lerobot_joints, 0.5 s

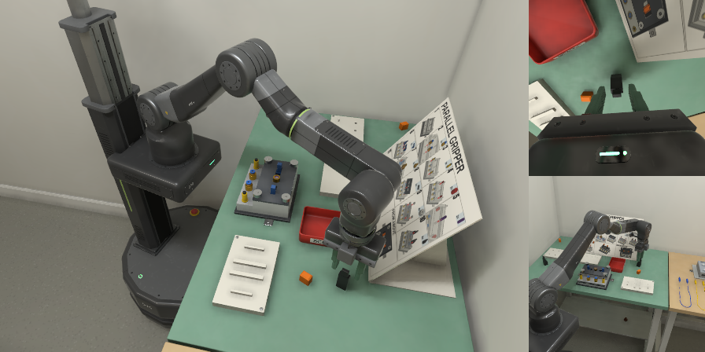R joints 15 62 38 0 80 81, 726 -242 68, 0 1 -100, 100 -9 0, 42. Torso joints 430. Base. Camera 773 -735 774, -33 65 -68, 89 45 -1
{"j1.pos": 14.8, "j2.pos": 62.3, "j3.pos": 37.6, "j4.pos": 0.4, "j5.pos": 80.0, "j6.pos": 80.6, "grip.pos": 38, "t1.pos": 430.0, "forward.pos": 0.0, "left.pos": 0.0, "turn_left.pos": 0.0}

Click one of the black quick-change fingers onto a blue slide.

{"j1.pos": 15.0, "j2.pos": 64.2, "j3.pos": 39.6, "j4.pos": 0.4, "j5.pos": 75.9, "j6.pos": 80.4, "grip.pos": 38, "t1.pos": 430.0, "forward.pos": 0.0, "left.pos": -0.1, "turn_left.pos": 0.0}
